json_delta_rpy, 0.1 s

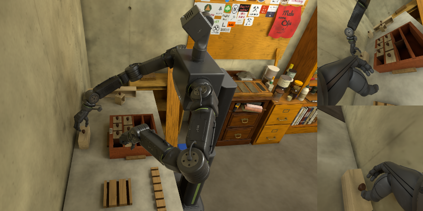R 647 -100 124, 0 0 -100, 76 65 0, 34, tips 13 16 104, 20 63 105, 5 62 105, -8 34 56, -17 33 50. L 384 159 229, 0 0 -100, -53 85 -1, 30, tips 12 -18 104, 20 -60 105, 5 -61 105, -9 -34 56, -18 -33 50. Base. Camera 431 903 1068, -18 -77 -61, -98 16 9

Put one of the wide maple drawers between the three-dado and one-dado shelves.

{"right": {"position": {"x": -0.2, "y": 0.3, "z": -7.4}, "grip": 0.34, "thumb": {"thumb_x": -0.1, "thumb_y": 4.1, "thumb_z": 0.0}, "index": {"index_x": 0.0, "index_y": -4.4, "index_z": 0.0}, "middle": {"middle_x": 0.0, "middle_y": -4.0, "middle_z": 0.0}}, "left": {"grip": 0.37}}
